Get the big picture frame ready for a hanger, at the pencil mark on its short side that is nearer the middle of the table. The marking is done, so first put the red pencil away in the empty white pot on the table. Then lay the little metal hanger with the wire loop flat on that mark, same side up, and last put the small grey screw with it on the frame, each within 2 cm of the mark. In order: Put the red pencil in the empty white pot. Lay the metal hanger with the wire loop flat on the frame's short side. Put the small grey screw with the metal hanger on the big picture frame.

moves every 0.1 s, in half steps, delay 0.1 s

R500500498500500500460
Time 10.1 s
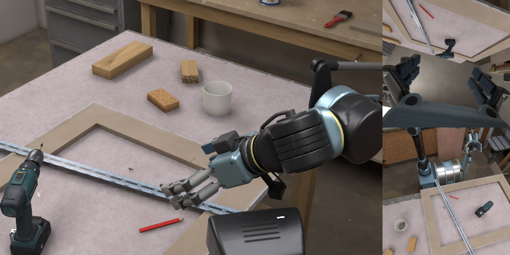C533 R499655454436562546446506416120

R499504502497502503460
R498510511491504506460
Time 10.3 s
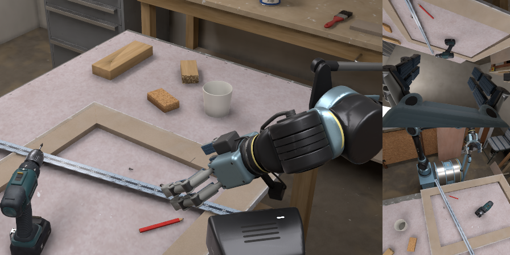C533 R499656455436562545445504417097

R499518521484508510460
R498524527478510513460
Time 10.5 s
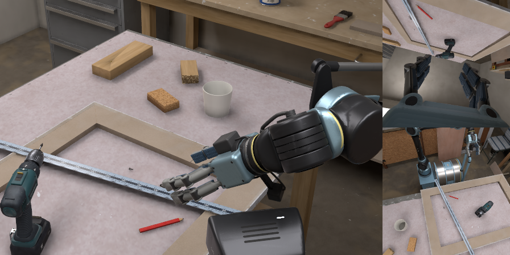C533 R499657457435562544443499418068

R499530533475512514466
R500536537471514517500
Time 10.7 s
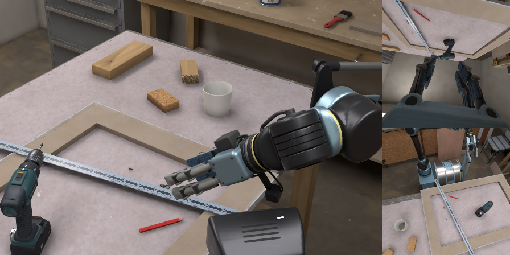C533 R499660460434563541440489421035

R501536541467514518500
R501536541467514516500
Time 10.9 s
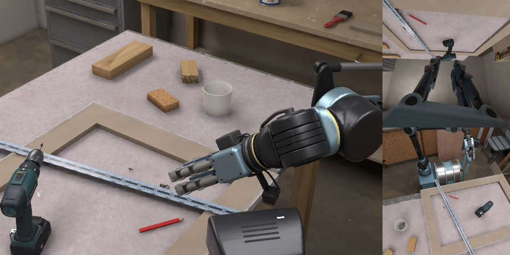C533 R499664465432563537437476426034

R499534541467514516500
R501536539466516514500
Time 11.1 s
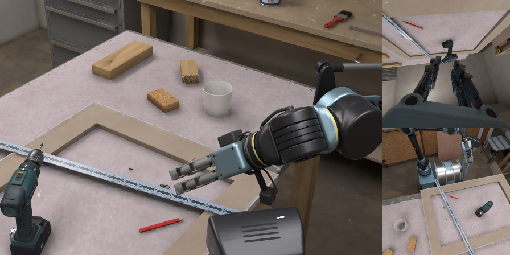C533 R499669470429563532435461435034

R501536541466516514500
R501536541468516512500
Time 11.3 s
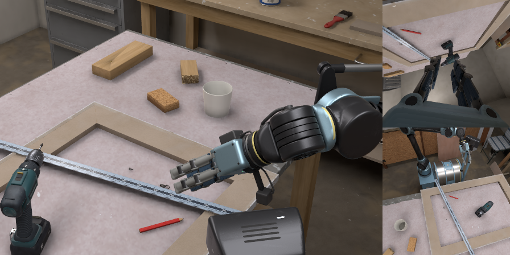C533 R500671473429564530434453441034

R499536541468514512500
R499536539465514510500
